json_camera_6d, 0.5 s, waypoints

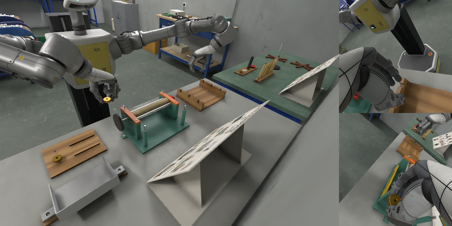R -252 -57 650, -9 78 62, 74 -36 56, 21, tips 15 32 134, 25 68 135, 7 71 135, -11 47 60. L 162 -251 938, -7 78 62, 100 9 0, 24, tips 15 -30 134, 25 -71 136, 6 -71 135, -12 -72 131. Base. Camera 554, 7 -78 -62
{"right": {"position": [-0.252, -0.057, 0.650], "rotation": [-0.665, -0.506, 0.549, 0.742, -0.364, 0.563], "gripper": 0.021, "thumb": [0.015, 0.032, 0.134], "index": [0.025, 0.068, 0.135], "middle": [0.007, 0.071, 0.135], "ring": [-0.011, 0.047, 0.060]}, "left": {"position": [0.162, -0.251, 0.938], "rotation": [0.057, -0.617, 0.785, 0.996, 0.092, 0.000], "gripper": 0.024, "thumb": [0.015, -0.030, 0.134], "index": [0.025, -0.071, 0.136], "middle": [0.006, -0.071, 0.135], "ring": [-0.012, -0.072, 0.131]}, "base": [0.000, 0.000, 0.000]}

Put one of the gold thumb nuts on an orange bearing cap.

{"right": {"position": [-0.132, -0.107, 0.726], "rotation": [-0.665, -0.501, 0.554, 0.743, -0.372, 0.556], "gripper": 0.006, "thumb": [0.016, 0.052, 0.128], "index": [0.024, 0.059, 0.132], "middle": [0.007, 0.061, 0.131], "ring": [-0.011, 0.047, 0.060]}, "left": {"position": [0.162, -0.251, 0.938], "rotation": [0.057, -0.617, 0.785, 0.996, 0.092, 0.000], "gripper": 0.024, "thumb": [0.015, -0.030, 0.134], "index": [0.025, -0.071, 0.135], "middle": [0.006, -0.072, 0.135], "ring": [-0.012, -0.072, 0.131]}, "base": [0.000, 0.000, 0.000]}
